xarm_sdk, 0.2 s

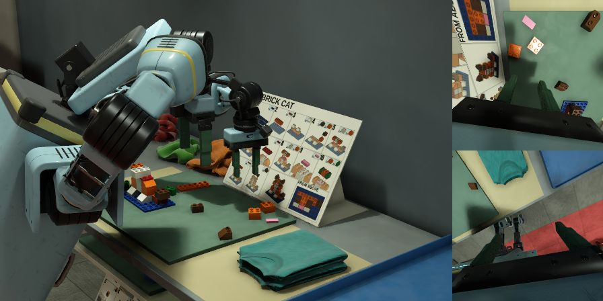R 317 -294 1139, 0 0 -100, 0 -100 0, 110. L 604 109 920, -1 0 -100, -100 -1 1, 44. Base. Camera -165 -1648 1613, 36 88 -31, 92 -38 -1
right.set_servo_cartesian([316.6, -293.8, 1139.2, 179.9, -0.1, 0.0])
right.set_gripper_position(850)
left.set_servo_cartesian([604.5, 108.9, 919.9, 179.5, -0.1, -89.3])
left.set_gripper_position(340)
base.move(0.0, 0.0, 0.0)

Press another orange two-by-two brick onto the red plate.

right.set_servo_cartesian([316.6, -293.8, 1139.1, 180.0, -0.1, 0.0])
left.set_servo_cartesian([638.9, 78.8, 892.1, 179.9, -0.2, -90.9])
base.move(0.1, 0.1, 0.0)
